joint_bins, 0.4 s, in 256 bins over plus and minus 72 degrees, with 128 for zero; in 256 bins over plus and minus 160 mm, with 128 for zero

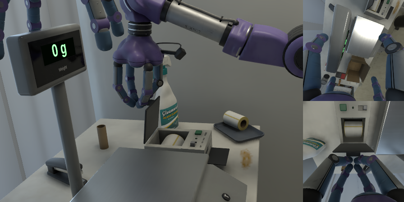R joints 44 9 71 59 -137 8, 731 -342 951, 14 -1 -99, 75 65 10, 12, tips 0 -17 177, 14 1 176, 0 15 176, -16 0 176. L joints 88 -23 21 54 -141 136, 740 -39 1169, 0 0 -100, -52 -85 0, 195, tips 0 110 179, 110 0 179, 0 -110 179, -110 0 179. Camera 461 436 1224, 27 -91 -32, -96 -25 -9

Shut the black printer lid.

115 129 142 145 110 144 26 128 123 130 136 128 133 128 136 132 121 128 132 128 128 128 128 128 128 255 128 128 128 128 128 128 128 128 128 128 128 128
